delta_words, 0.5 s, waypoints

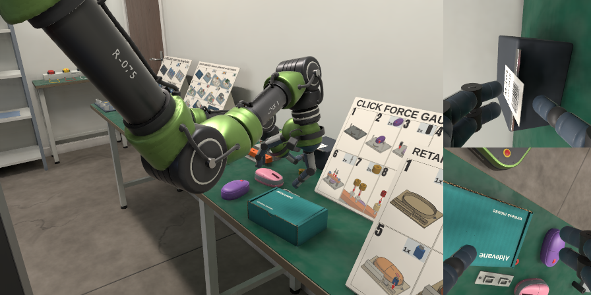R 122 357 775, -41 89 21, -81 -46 36, 81, tips 0 -49 145, 12 49 147, -12 49 147. L 266 425 1104, 84 31 45, -27 95 -14, 30, tips 0 24 145, 12 -23 147, -12 -23 147. Base. Camera 505, -2 35 94, 100 5 0

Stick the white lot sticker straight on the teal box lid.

R right 0 close 43t500523500i500477500m500478500 L right 5 down 1 away 3 tipaway 0 open 1i500500500m500500500 B500500500
